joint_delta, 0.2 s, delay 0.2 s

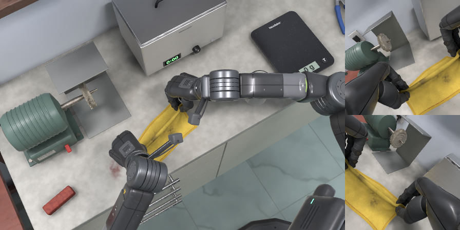R joints 118 10 -76 75 -102 73 -139, 619 83 58, -2 13 -99, 88 47 4, 0, tips 15 30 123, 21 44 123, 5 46 124, -12 47 122, -28 49 109. L joints 102 49 -50 110 63 -104 62, 562 241 66, 7 -11 -99, -97 -23 -4, 0, tips 15 -29 124, 21 -44 123, 4 -45 125, -12 -47 122, -28 -49 109. Torso joints 118. Camera 244 265 1103, 32 -14 -94, -50 -87 -4

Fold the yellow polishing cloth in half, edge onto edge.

R545516502480491540546501t500503499i500498499m500500500r500500500l500500500 L552426483369513553376500t500495499i500500500m500499500r500500500l500499500 T499
